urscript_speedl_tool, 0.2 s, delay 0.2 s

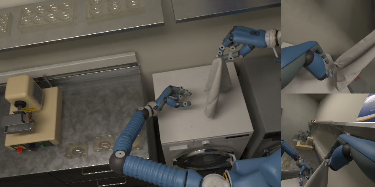R 241 1248 891, -54 84 3, -75 -50 43, 0, tips 27 61 196, 30 87 198, 11 72 101, -19 69 90. L 57 1663 876, 93 36 -6, -7 1 -100, 20, tips 26 -43 198, 28 -107 200, 11 -71 119, -18 -65 106. Camera 1847, -13 86 49, 99 14 0

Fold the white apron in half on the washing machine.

speedl(in_tool([-0.003, 0.004, 0.000, 0.05, 0.04, -0.10]), a=5) # right
rq_move(255) # right
set_thumb([0.000, 0.000, 0.000]) # right
set_index([0.000, 0.000, 0.000]) # right
set_middle([0.000, 0.000, 0.000]) # right
set_ring([0.000, 0.000, 0.000]) # right
speedl(in_tool([-0.005, -0.014, 0.012, 0.02, 0.08, 0.01]), a=5) # left
rq_move(222) # left
set_thumb([0.000, 0.000, 0.000]) # left
set_index([0.000, 0.000, 0.000]) # left
set_middle([0.000, 0.000, 0.000]) # left
set_ring([0.000, 0.000, 0.000]) # left
